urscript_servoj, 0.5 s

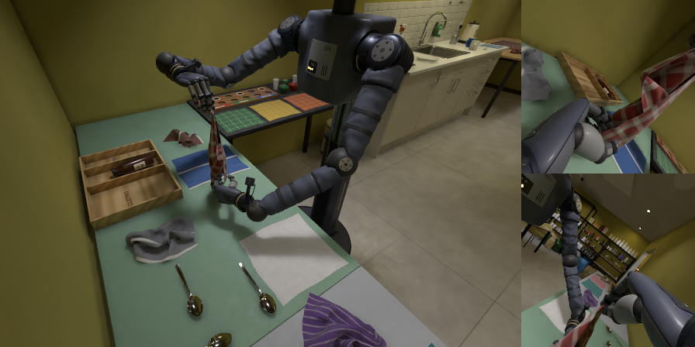R joints 51 26 -31 79 114 -89 -64, 521 -71 392, -14 56 -82, -21 79 57, 0, tips 13 42 125, 20 51 126, 3 51 126, -12 47 122, -28 49 109. L joints 30 12 -45 45 134 -58 -31, 512 -29 117, -43 -90 -11, -90 43 1, 19, tips 15 -27 124, 21 -60 125, 4 -63 125, -13 -57 122, -28 -65 110. Torso joints 849. Base. Camera 820 684 732, -44 -66 -61, -84 54 2
servoj([0.8970, 0.4591, -0.5357, 1.3838, 1.9947, -1.5586, -1.1158]) # right
rq_move(255) # right
set_thumb([0.013, 0.042, 0.125]) # right
set_index([0.020, 0.051, 0.126]) # right
set_middle([0.003, 0.051, 0.126]) # right
set_ring([-0.012, 0.047, 0.122]) # right
set_little([-0.028, 0.049, 0.109]) # right
servoj([0.5266, 0.2164, -0.7821, 0.7801, 2.3354, -1.0112, -0.5440]) # left
rq_move(203) # left
set_thumb([0.015, -0.027, 0.124]) # left
set_index([0.021, -0.060, 0.125]) # left
set_middle([0.004, -0.063, 0.125]) # left
set_ring([-0.013, -0.057, 0.122]) # left
set_little([-0.028, -0.065, 0.110]) # left
set_torso([0.849])
set_base([0.000, 0.000, 0.0000])

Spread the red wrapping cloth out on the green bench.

set_thumb([0.017, 0.062, 0.117]) # right
set_index([0.020, 0.039, 0.121]) # right
set_middle([0.005, 0.046, 0.123]) # right
rq_move(244) # left
set_thumb([0.015, -0.035, 0.124]) # left
set_index([0.021, -0.051, 0.126]) # left
set_middle([0.004, -0.055, 0.125]) # left
set_ring([-0.013, -0.051, 0.122]) # left
set_little([-0.028, -0.053, 0.110]) # left
set_base([0.000, 0.000, 0.0004])
